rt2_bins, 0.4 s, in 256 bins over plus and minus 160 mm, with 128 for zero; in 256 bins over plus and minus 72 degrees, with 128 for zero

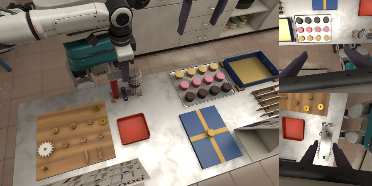R 349 55 1044, 0 0 -100, -99 12 0, 50. L 350 343 1181, 0 0 -100, 0 -100 0, 128. Base. Camera 741 -61 1573, -46 22 -86, 40 92 2

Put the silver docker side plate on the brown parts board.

0 128 128 130 128 128 128 202 128 128 128 128 128 128 0 128 128 128
